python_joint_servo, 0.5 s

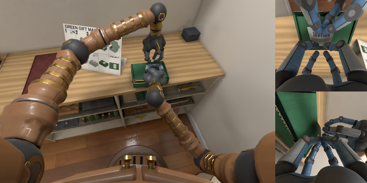R joints 77 16 -116 137 -35 -78 81, 636 -92 145, 94 -8 -33, 20 -65 73, 3, tips 0 -11 179, 12 0 178, 1 12 179, -11 1 179. L joints 10 77 -75 80 75 -102 31, 717 -82 145, -1 0 -100, -81 59 1, 28, tips 0 24 179, 24 0 179, -1 -24 178, -24 0 179. Torso joints 323. Base. Head 1 57. Camera 106 1 704, 54 1 -84, 2 -100 0
right.servo_j([1.348, 0.280, -2.032, 2.387, -0.617, -1.354, 1.420])
right.gripper.move(0.003)
right.move_thumb(0.000, -0.011, 0.179)
right.move_index(0.012, 0.000, 0.178)
right.move_middle(0.001, 0.012, 0.179)
right.move_ring(-0.011, 0.001, 0.179)
left.servo_j([0.175, 1.339, -1.316, 1.401, 1.301, -1.774, 0.542])
left.gripper.move(0.028)
left.move_thumb(0.000, 0.024, 0.179)
left.move_index(0.024, 0.000, 0.179)
left.move_middle(-0.001, -0.024, 0.178)
left.move_ring(-0.024, 0.000, 0.179)
torso.move(0.323)
base.move(0.000, 0.000, 0.000)
head.move(0.020, 0.999)

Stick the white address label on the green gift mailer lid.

right.servo_j([1.352, 0.292, -2.046, 2.368, -0.598, -1.375, 1.428])
right.gripper.move(0.000)
right.move_thumb(0.000, -0.006, 0.176)
right.move_index(0.005, 0.000, 0.175)
right.move_middle(0.001, 0.005, 0.175)
right.move_ring(-0.002, 0.000, 0.174)
left.servo_j([0.180, 1.296, -1.338, 1.408, 1.263, -1.745, 0.541])
left.move_thumb(0.000, 0.025, 0.179)
left.move_middle(0.000, -0.024, 0.178)
